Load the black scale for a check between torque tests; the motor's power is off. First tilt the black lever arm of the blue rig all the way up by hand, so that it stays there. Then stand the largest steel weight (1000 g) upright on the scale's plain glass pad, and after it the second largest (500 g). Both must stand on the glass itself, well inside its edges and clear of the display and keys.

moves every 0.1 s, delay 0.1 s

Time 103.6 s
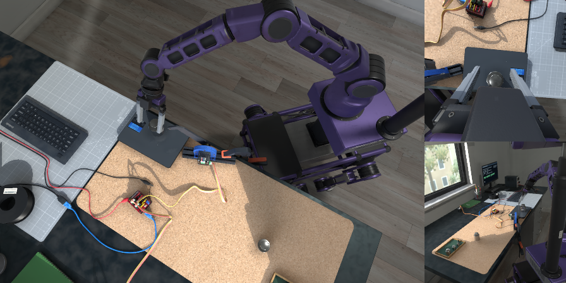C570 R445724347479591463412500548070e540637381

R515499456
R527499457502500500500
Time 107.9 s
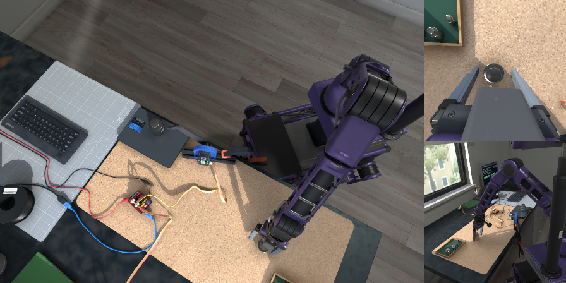C570 R541752252486597478416500554070e580625315

R500500500500500500460
R499500501500500500460
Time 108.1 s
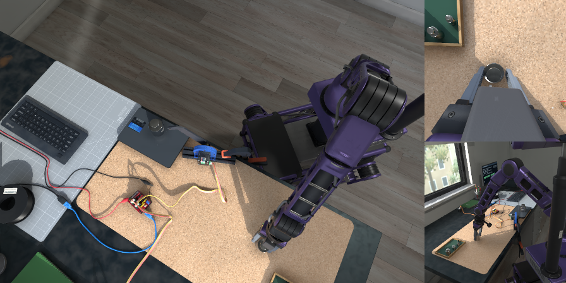C570 R542752252486597478416500554041e580625315

hold
hold
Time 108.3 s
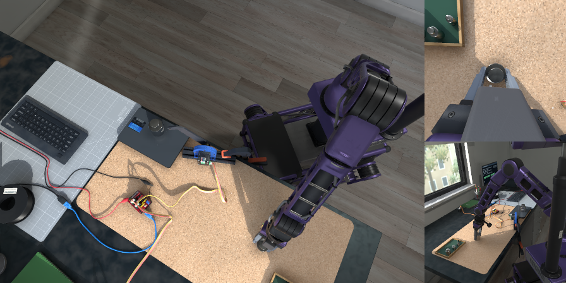C570 R542752252486597478416500554040e580625315

R500500500
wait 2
R500496500
R500490500
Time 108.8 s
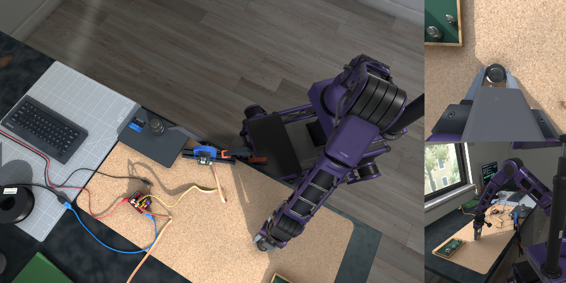C570 R542752252486597478416500554040e580625315

R499480500
R498473502
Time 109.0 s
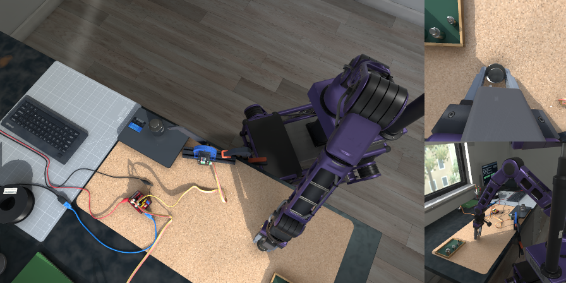C570 R541749252486597479416500554040e580624316

R492464507
R484460514
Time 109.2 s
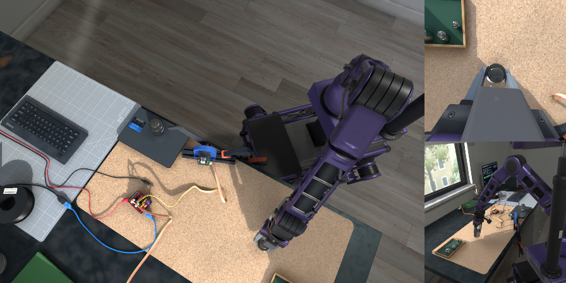C570 R541743253486597479416500554040e581621319

R474465522
R466474528500501500500
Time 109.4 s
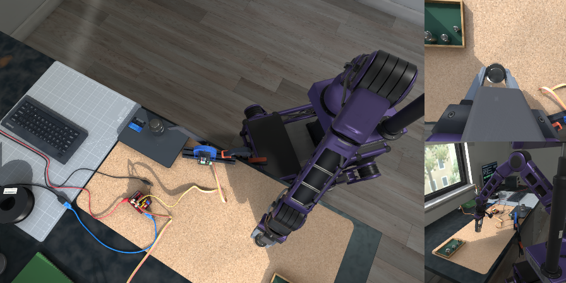C570 R537734256486597478416499554040e581616324

R462483532
R460489535
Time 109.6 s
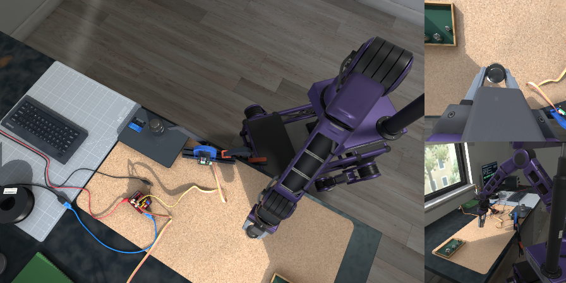C570 R529730263486597479416499554040e579614330

R459494535
R458495535499501500500
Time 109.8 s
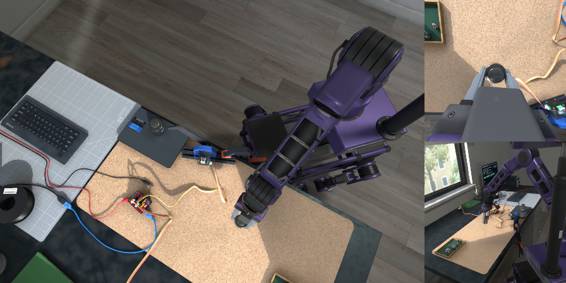C570 R520728271486597479416499554040e576613335

R460496535
R460496535
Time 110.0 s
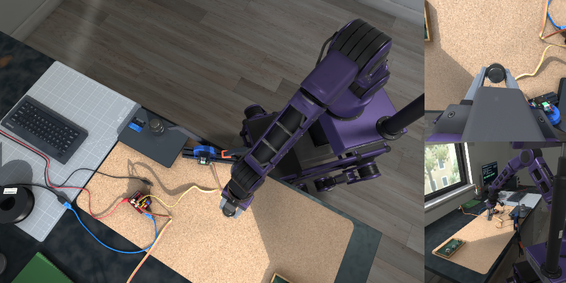C570 R511728278486597478416500555040e571613339

R459497535500501500500
R459497535
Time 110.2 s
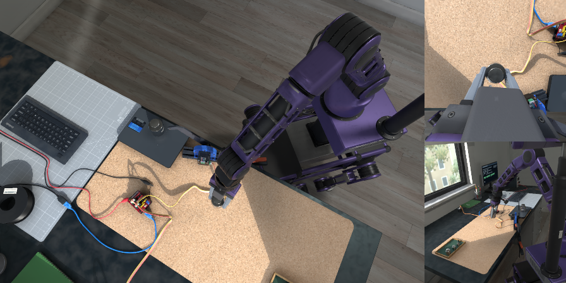C570 R502727286486597478417500555040e567614344

R460496535500501501500
R460496535e484508513
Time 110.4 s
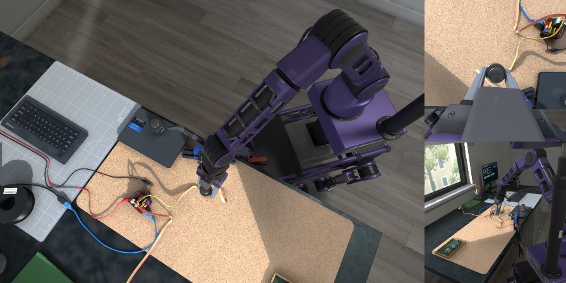C570 R494727294486597478417500556040e563616348

R460497536
R460497536
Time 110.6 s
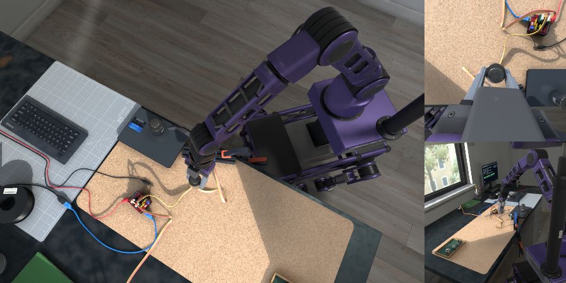C570 R485726301485597479417500556040e559618351

R460496536500501500500
R460496535
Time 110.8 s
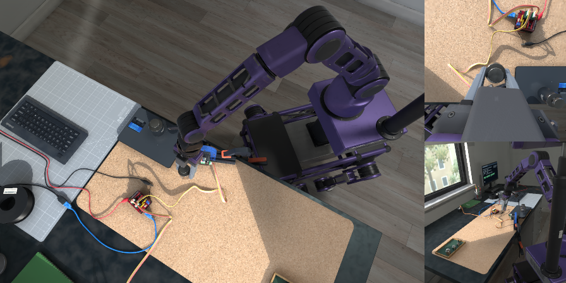C570 R476726309485597479417500556040e555620354

R460497535500501501500
R460498536
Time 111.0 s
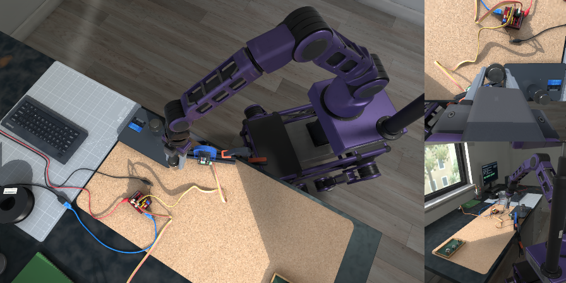C570 R467725317486597479418500557040e551624358

R461499536
R461501535
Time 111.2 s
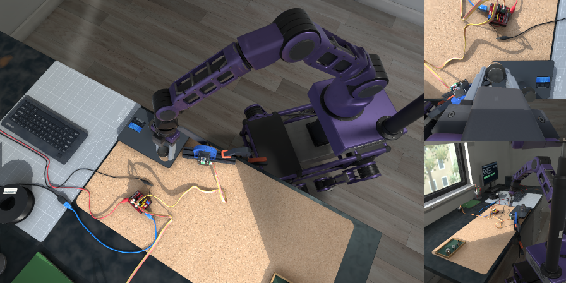C570 R459725325485597479418500557040e546629361

R462508534500501501500
R466517531
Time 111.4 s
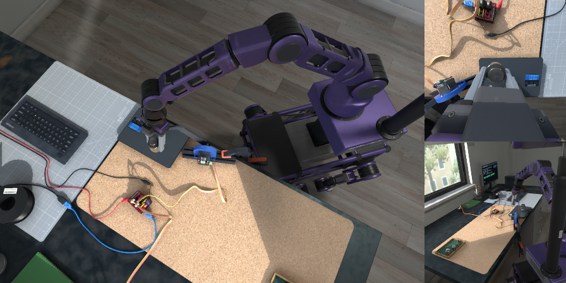C570 R450726333485597479418500557040e542635364

R474525524
R483529516
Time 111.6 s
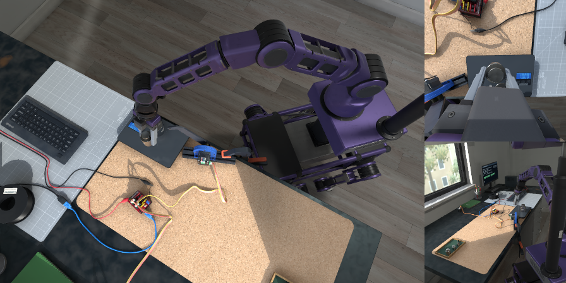C570 R443731340485597479418500558040e537643367

R491528508
R497525503
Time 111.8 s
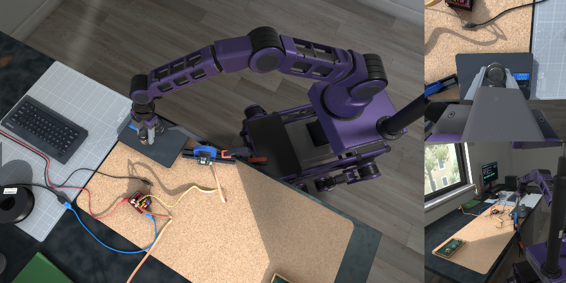C570 R440738342485597479418500558040e533650368

R500518500
R501513500
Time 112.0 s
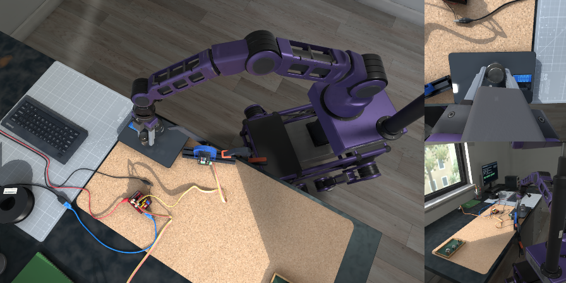C570 R440743343485597479418499558040e532653369

R500508500
R500505500
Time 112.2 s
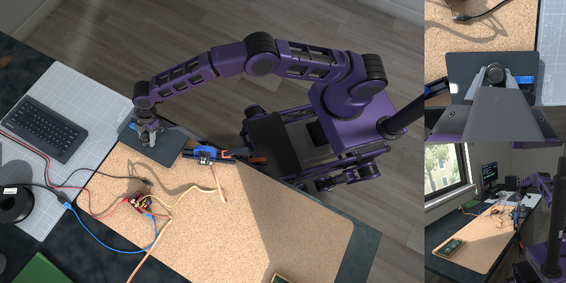C570 R440746343484597479418499558040e531655368

R500502500
hold
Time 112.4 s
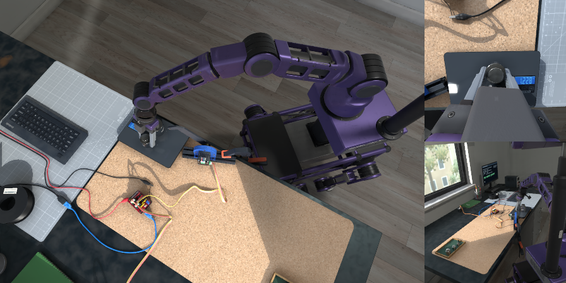C570 R440747343484597479419499558040e531655368

hold
R500502500500500499519
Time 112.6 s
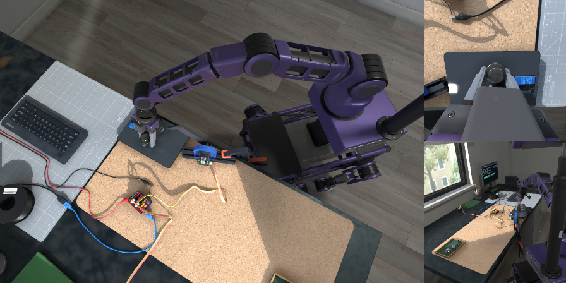C570 R440747343484597479419499558040e531656368

R500501500
hold
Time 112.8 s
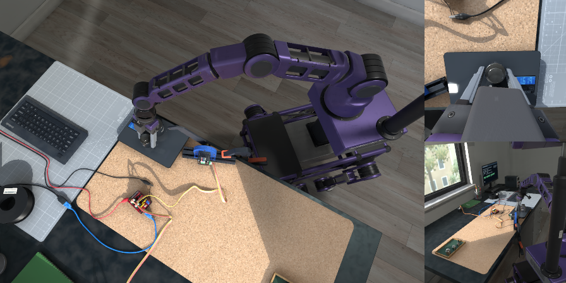C570 R440747343485597479419500558056e531656368

hold
hold
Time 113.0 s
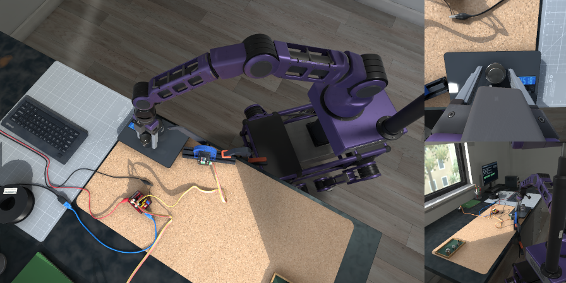C570 R440747343485597479418500558059e531656368

R500499500
R500495500
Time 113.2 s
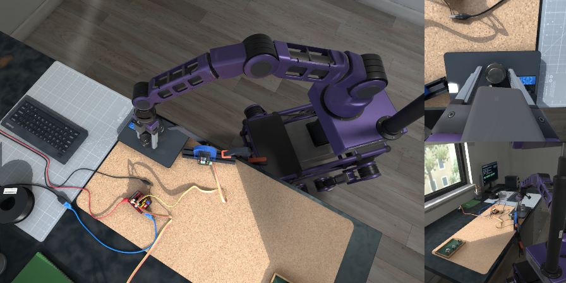C570 R440747343485597479419500558059e531656368

R500491500
R500482500
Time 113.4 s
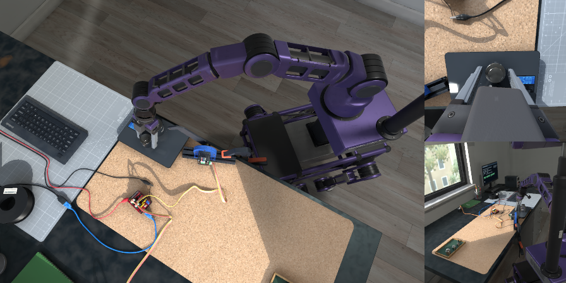C570 R440745343485597479418500558059e531656368

R500473500500500500520
R501463499
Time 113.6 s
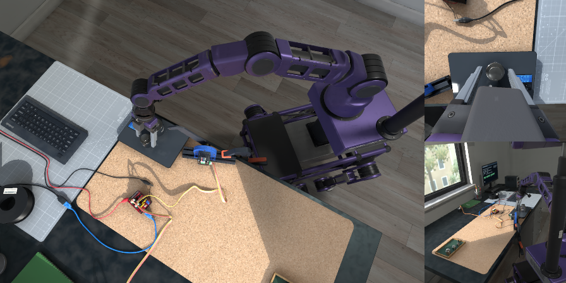C570 R440741343485597479419500558059e531654368

R502458498
R507459496
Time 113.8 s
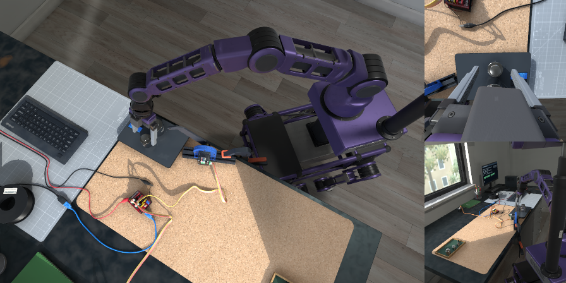C570 R440733342485597479419500558079e533650368

R511464495
R512473494
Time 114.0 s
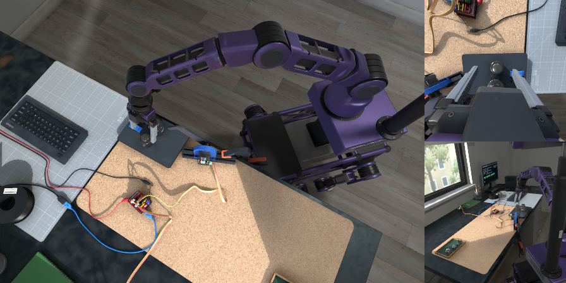C570 R442724341485597479419500558079e535645368

R511480494
R508487495
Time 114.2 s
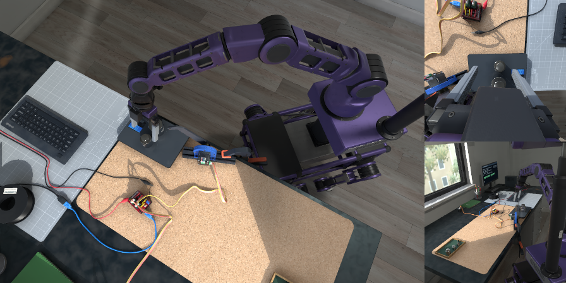C570 R444718340485597479419500558079e538640368

R505492497
hold
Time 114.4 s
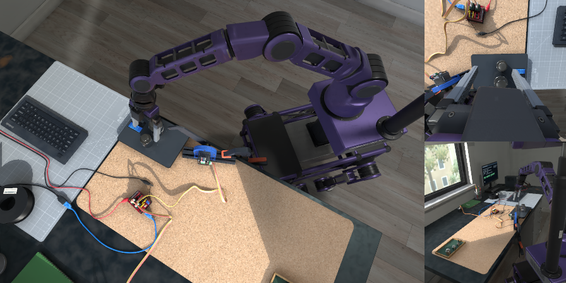C570 R446716339485597479419500558079e540637368

R501499499
hold
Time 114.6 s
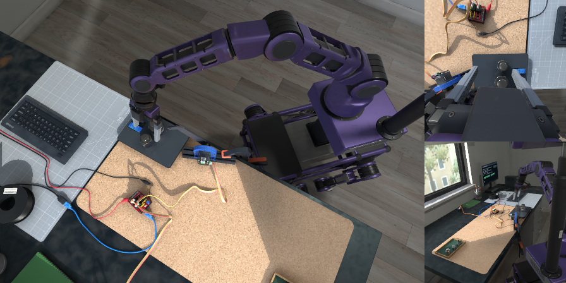C570 R446716339485597479419500558079e540636367

R500500500
hold
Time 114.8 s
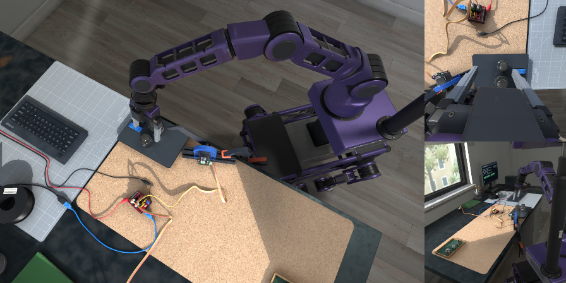C570 R446716339485597479419500558079e540636367

hold
hold
